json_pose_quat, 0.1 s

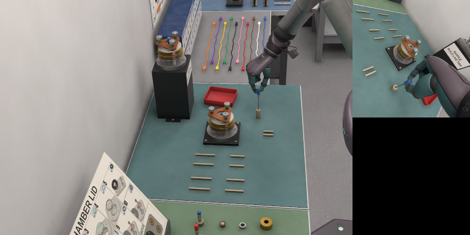R 451 -173 134, 0 1 -100, 83 56 1, 1, tips 15 35 124, 16 57 125, 7 45 62, -10 43 55, -22 42 51. Base. Camera 308 1378 1180, 23 -77 -60, -97 -23 -8
{"arm": {"position": [0.451, -0.173, 0.134], "rotation": [0.001, -0.469, -0.883, -0.006], "gripper": 0.001, "thumb": [0.015, 0.035, 0.124], "index": [0.016, 0.057, 0.125], "middle": [0.007, 0.045, 0.062], "ring": [-0.010, 0.043, 0.055], "little": [-0.022, 0.042, 0.051]}, "base": [0.000, 0.000, 0.000]}

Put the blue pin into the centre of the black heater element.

{"arm": {"position": [0.451, -0.173, 0.142], "gripper": 0.000, "thumb": [0.016, 0.047, 0.119], "index": [0.018, 0.046, 0.121], "ring": [-0.010, 0.044, 0.055], "little": [-0.021, 0.042, 0.050]}}
